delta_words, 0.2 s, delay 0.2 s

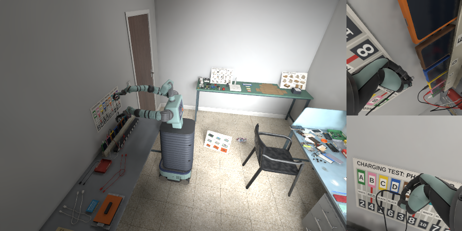R -647 886 1640, -41 75 -52, -91 -27 32, 0, tips 15 34 91, 16 44 92, 5 38 54. L -662 1158 1628, -14 31 -94, 99 0 -15, 1, tips 13 -31 104, 18 -46 105, 3 -45 105. Base. Camera 2147, -1 55 83, 100 1 0

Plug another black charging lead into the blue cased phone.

R right 52 down 52 near 75 tipnear 6 ccw 10 tipright 11t501503498i501497499m500500500 L left 12 up 1 near 28 cw 2 close 1t502481492i499511495m501507497 B500500500
